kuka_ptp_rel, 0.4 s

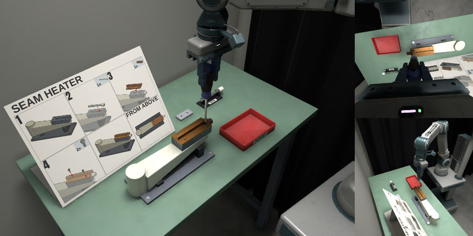R joints -5 15 36 83 -9 85 -143, 455 259 272, 0 0 -100, -6 100 0, 31. Torso joints 430. Camera -62 712 730, 62 -43 -66, -57 -82 -1

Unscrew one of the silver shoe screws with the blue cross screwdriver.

PTP_REL {A1 1.34, A2 -0.13, A3 1.25, A4 -0.61, A5 0.26, A6 0.74, A7 -8.40}
GRIP(21.5)
